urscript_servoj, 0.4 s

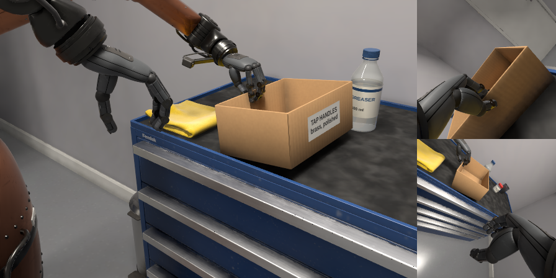R joints -66 17 -59 130 -7 8 -2, 428 -101 1081, 0 0 -100, 97 26 0, 45, tips 13 10 104, 17 68 105, 4 68 105, -10 69 102. L joints 6 58 -33 65 83 65 -119, 651 249 985, 27 -32 -91, -59 69 -42, 0, tips 14 -30 104, 19 -42 105, 3 -42 104, -10 -42 102. Torso joints 153. Camera 502 -615 1293, 5 90 -43, 100 -6 -2
servoj([-1.1594, 0.2882, -1.0230, 2.2688, -0.1171, 0.1345, -0.0328]) # right
rq_move(111) # right
set_thumb([0.013, 0.010, 0.104]) # right
set_index([0.017, 0.068, 0.105]) # right
set_middle([0.004, 0.068, 0.105]) # right
set_ring([-0.010, 0.069, 0.102]) # right
servoj([0.1102, 1.0166, -0.5710, 1.1296, 1.4560, 1.1392, -2.0855]) # left
rq_move(255) # left
set_thumb([0.014, -0.030, 0.104]) # left
set_index([0.019, -0.042, 0.105]) # left
set_middle([0.003, -0.042, 0.104]) # left
set_ring([-0.010, -0.042, 0.102]) # left
set_torso([0.153])

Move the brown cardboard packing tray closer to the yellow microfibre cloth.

servoj([-1.1605, 0.2877, -1.0238, 2.2695, -0.1172, 0.1342, -0.0324]) # right
rq_move(112) # right
servoj([0.1327, 0.9824, -0.5726, 1.1818, 1.4461, 1.1637, -2.1242]) # left
rq_move(253) # left
set_thumb([0.015, -0.054, 0.093]) # left
set_index([0.016, -0.026, 0.097]) # left
set_middle([0.003, -0.038, 0.102]) # left
set_ring([-0.010, -0.040, 0.101]) # left
